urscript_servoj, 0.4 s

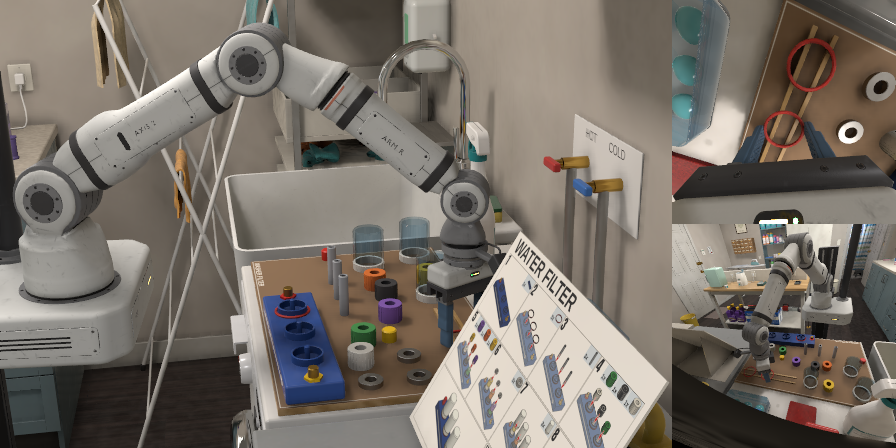R joints 13 52 77 0 51 45, 694 -146 32, 0 0 -100, -85 -53 0, 57. Torso joints 525. Base. Camera 450 -1549 708, 3 94 -33, 100 -5 -3
servoj([0.2252, 0.9133, 1.3409, -0.0044, 0.8899, 0.7931])
rq_move(123)
set_torso([0.525])
set_base([0.000, 0.000, 0.0000])

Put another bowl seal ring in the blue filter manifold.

servoj([0.2325, 0.7796, 1.4495, -0.0044, 0.9127, 0.7363])
rq_move(146)
set_base([0.000, 0.000, 0.0002])
